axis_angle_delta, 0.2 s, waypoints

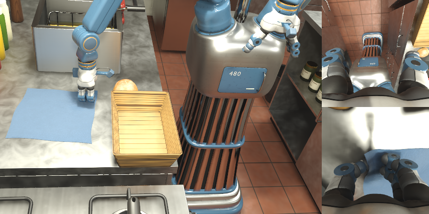R 278 -609 26, 2 4 -100, 99 -14 1, 19, tips 0 -21 115, 15 20 117, -15 20 117. L 441 -78 337, 0 0 -100, 0 -100 0, 115, tips 0 72 116, 15 -71 117, -15 -71 117. Camera 1312 -578 825, -76 17 -63, 12 98 12

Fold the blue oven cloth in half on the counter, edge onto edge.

right position: 0.1 0.1 0.1; rotation: 0.59 0.73 -0.33 1.6; gripper: 1.5; thumb: 0.0 0.3 -0.1; index: 0.0 -0.2 -0.1; middle: 0.0 -0.3 -0.1
left position: 0.0 0.0 0.0
